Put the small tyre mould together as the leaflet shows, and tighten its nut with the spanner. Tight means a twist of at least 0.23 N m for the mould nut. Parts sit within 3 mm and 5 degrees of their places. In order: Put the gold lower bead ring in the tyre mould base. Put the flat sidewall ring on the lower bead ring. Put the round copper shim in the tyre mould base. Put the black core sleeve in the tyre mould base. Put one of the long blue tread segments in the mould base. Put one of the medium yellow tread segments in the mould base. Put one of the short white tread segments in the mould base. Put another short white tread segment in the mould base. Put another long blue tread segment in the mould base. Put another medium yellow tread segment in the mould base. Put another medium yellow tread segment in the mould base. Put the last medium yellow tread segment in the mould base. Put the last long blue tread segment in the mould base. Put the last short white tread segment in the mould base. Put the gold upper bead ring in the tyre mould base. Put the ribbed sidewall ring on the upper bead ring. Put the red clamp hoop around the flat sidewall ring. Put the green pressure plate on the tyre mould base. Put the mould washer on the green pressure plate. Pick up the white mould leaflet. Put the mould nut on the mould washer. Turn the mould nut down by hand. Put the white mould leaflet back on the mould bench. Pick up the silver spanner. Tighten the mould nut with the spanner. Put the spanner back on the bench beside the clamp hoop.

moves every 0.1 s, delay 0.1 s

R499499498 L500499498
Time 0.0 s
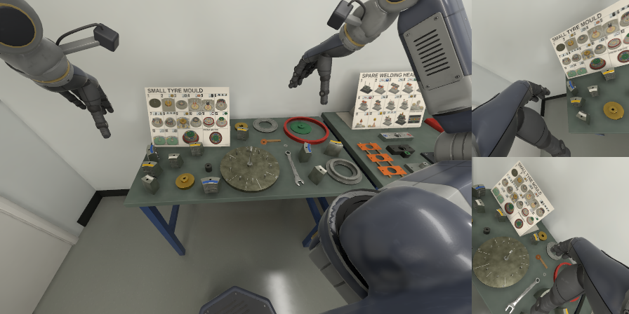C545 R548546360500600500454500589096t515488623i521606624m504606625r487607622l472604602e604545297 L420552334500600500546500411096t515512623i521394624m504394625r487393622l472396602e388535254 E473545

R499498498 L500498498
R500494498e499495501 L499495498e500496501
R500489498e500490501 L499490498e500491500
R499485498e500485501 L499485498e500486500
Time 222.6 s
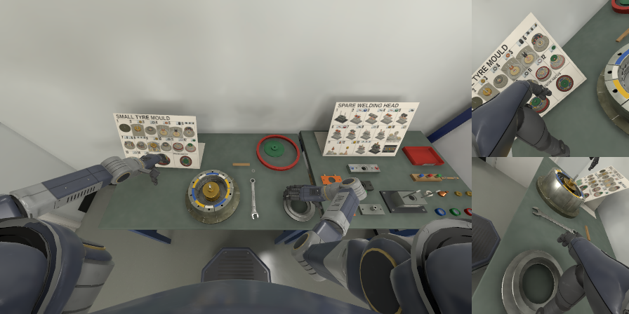C556 R576690312499600501404499526096t515465607i521629608m504629609r488630606l469624584e552628256 L414661339500600500482500402096t515508624i524398625m506398626r490460566l479461560e374569256 E500556

L501499499
L502499499
hold
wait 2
R503512500t500506506i500492507m500491507r500490508l502494507
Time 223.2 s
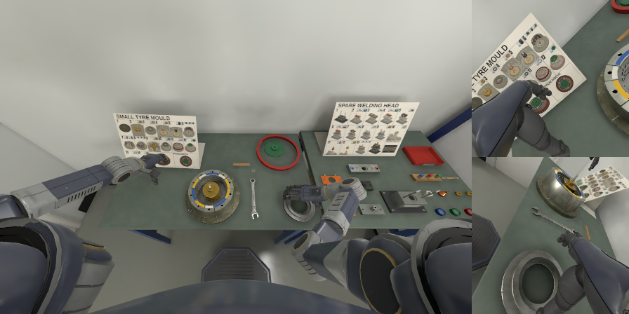C556 R576690312499600501404499526096t515465607i521629608m504629609r488630606l469624584e551628256 L414661339500600500482500402096t515508624i524398625m506398626r490460566l479461560e374569256 E500556

R505524501t500511509i500489509m500488509r500486510l503491510
R504523500t500511508i500488509m500488509r500486510
R502517500500500500500t500508505i500487508m500488508r500487508l501490509
R501509499t500505503i500488507m500488507r500488506l500488509
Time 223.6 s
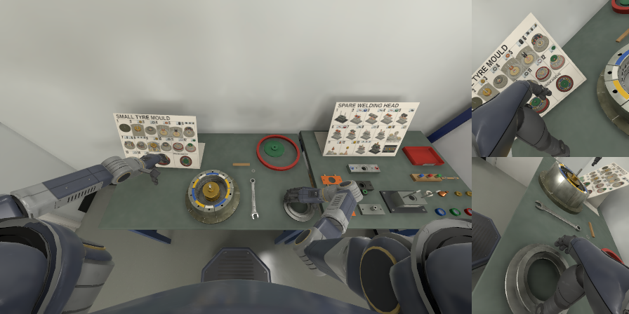C556 R577697313499600501404499526096t515474615i521618617m504618618r488617615l472616593e553627258 L414661339500600500482500402096t515508624i524398625m506398626r490460566l479461560e374569256 E500556

Rt500502503i500495503m500499500r500497501l500495504
Rt500504501i500496500m500499498r500501500
Rt500513505i500493502m500498499r500501499
Rt501516505i500490502m500495500r500498501
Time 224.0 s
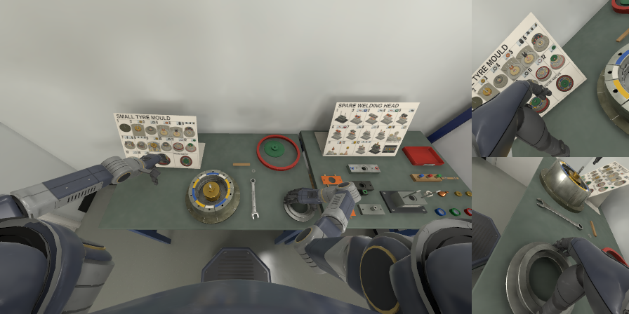C556 R577699313499600501403498526096t515474617i521614619m504615620r488611619l472608600e554627259 L414662339500600500482500402096t515508624i524398625m506398626r490460566l479461560e374569256 E500556

Rt500515506i499485506m500489504r500496501l500498501
Rt500518505i499483506m500488504l500495503
hold
Rt500518505
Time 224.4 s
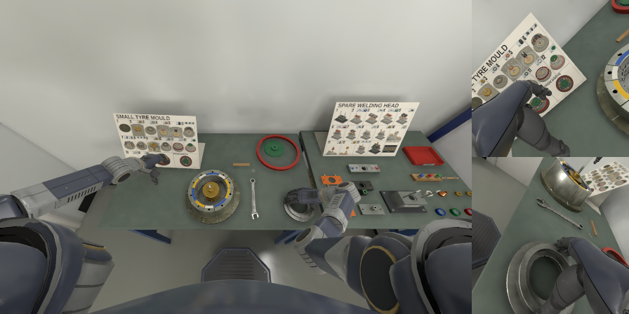C556 R577699313499600501403498526096t515478618i521614619m504615621r487611619l472605601e554627259 L414661339500600500482500402096t515508624i524398625m506398626r490460566l479461560e374569256 E500556

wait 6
Rt499516505i499483506r501496501
hold
hold
hold
R501497499
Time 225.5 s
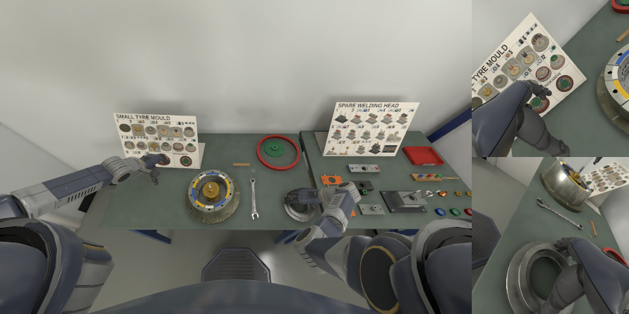C556 R577699313498600501403498526096t515478618i521614620m504615621r487611619l472604602e554627259 L414661339500600500482500402096t515508624i524398625m506398626r490460566l479461560e374569256 E500556

R501491499
R501479499
R500468499t497517505i499485505m500491502r501498501
R499463499
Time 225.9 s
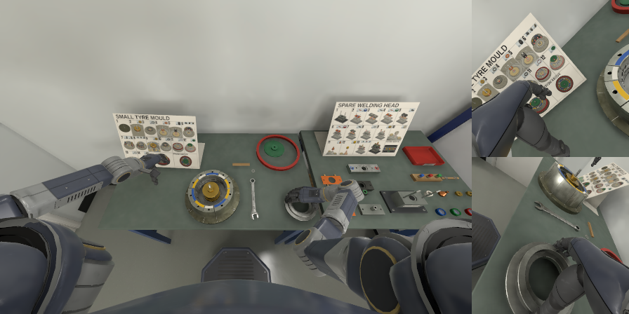C556 R577692312499600500404499526096t516477618i521614620m504614622r488610619l472604602e552628257 L414661339500600500482500402096t515508624i524398625m506398626r490460566l479461560e373569256 E500556

R499463499
R500465499r501496501
R500466499
R499466500
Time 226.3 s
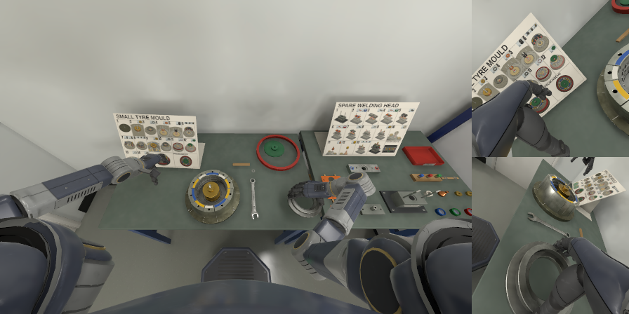C556 R577678312499600501404499526096t516478618i521614620m504614622r488611619l472604602e552628256 L414661339500600500482500402096t515508624i524398625m506398626r490460566l479461560e374569256 E500556

R496467502
R491469504t496517504r502496501
R484471507
R472476513500501500500
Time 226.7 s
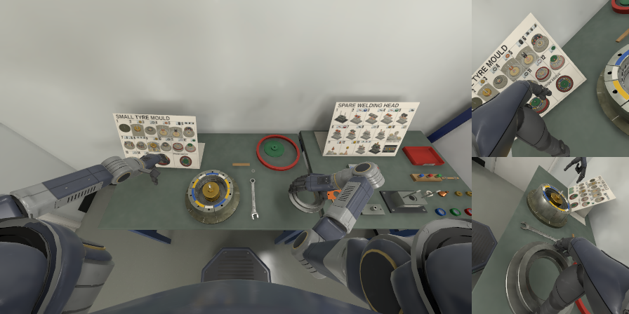C556 R574665314499600500404499526096t516478618i521614620m504615622r488611619l472604602e551628257 L414661339500600500482500402096t515508624i524398625m506398626r490460566l479461560e373569256 E500556

R460481519
R452489523500501501500
R449495525501502501500
R448498524
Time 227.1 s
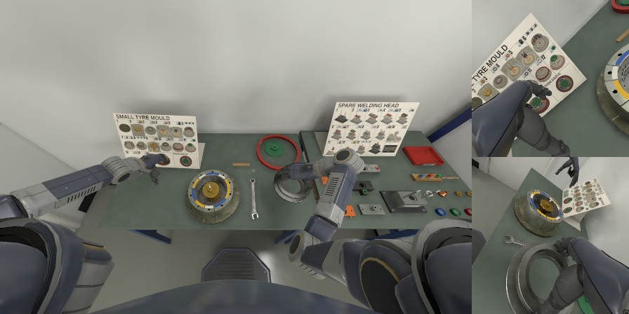C556 R555659323499600500404499528096t516479618i521615620m504615622r488611619l472604602e549628256 L414661339500600500482500402096t515508624i524398625m506398626r490460566l479461560e374569256 E500556

R447498521501501500500t495515504i500483505m501490502
R446498518501501501500
R445498515501502501500e490498502
R444498510e489499501
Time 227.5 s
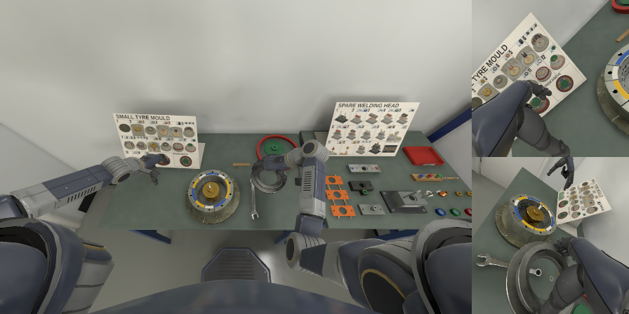C556 R531659333499600500405499530096t515478618i522614620m505615622r488611619l472604602e546628256 L414661339500600500482500402096t515508624i524398625m506398626r490460566l479461560e374569256 E500556

R443498504502501500500
R443498499502502500500
R443498494t498516504i498484505r501495502
R444498489501501501500
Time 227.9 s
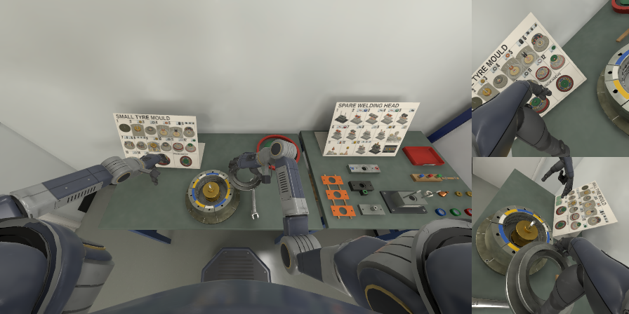C556 R506659334499600501405499532096t514478618i522614620m505615622r489611619l472604602e543627256 L414661339500600500482500402096t515508624i524398625m506398626r490460566l479461560e374569256 E500556

R445498486501501501500
R445501485501502501500t499515504r500493502
R448507486
R458518488
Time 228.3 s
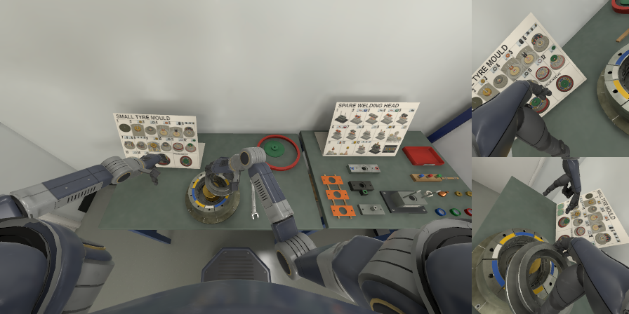C556 R477661328499600501406498534096t516478618i521614620m504615622r488610620l472604602e539627255 L414661339500600500482500402096t515508624i524398625m506398626r490460566l479461560e374569256 E500556

R471527491501501501500
R485531495
R495529498
R500517499t496515504m500491501r502494502
